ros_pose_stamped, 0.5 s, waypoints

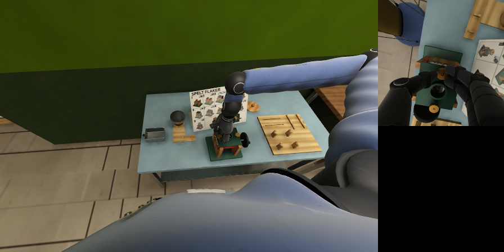R 474 -278 178, 0 0 -100, 100 7 0, 15, tips 0 -19 176, 15 18 178, -15 18 178. Base. Camera 124 -22 894, 53 -11 -84, -20 -98 0
pose: {position: {x: 0.4744, y: -0.2779, z: 0.1777}, orientation: {x: -0.681, y: -0.732, z: -0.001, w: 0.002}}
gripper: {position: 0.0149}
thumb: {thumb_x: 0.0000, thumb_y: -0.0194, thumb_z: 0.1762}
index: {index_x: 0.0152, index_y: 0.0176, index_z: 0.1783}
middle: {middle_x: -0.0152, middle_y: 0.0185, middle_z: 0.1782}
base: {forward: 0.0000, left: 0.0000, turn_left: 0.000}

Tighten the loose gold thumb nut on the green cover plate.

pose: {position: {x: 0.4737, y: -0.2792, z: 0.1818}, orientation: {x: -0.569, y: -0.822, z: 0.001, w: 0.003}}
gripper: {position: 0.0175}
thumb: {thumb_x: 0.0000, thumb_y: -0.0206, thumb_z: 0.1765}
index: {index_x: 0.0152, index_y: 0.0210, index_z: 0.1775}
middle: {middle_x: -0.0152, middle_y: 0.0168, middle_z: 0.1768}
base: {forward: 0.0001, left: 0.0000, turn_left: 0.000}
